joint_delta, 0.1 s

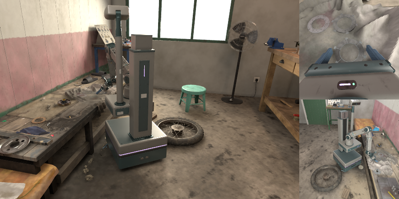R joints -21 50 -17 117 115 50 25, 573 192 17, 37 63 -68, 86 -51 0, 110. Torso joints 143. Base. Camera -1602 586 750, 85 -39 -35, -40 -91 3

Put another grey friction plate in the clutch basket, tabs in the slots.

R499499500503507499498490 B500500500
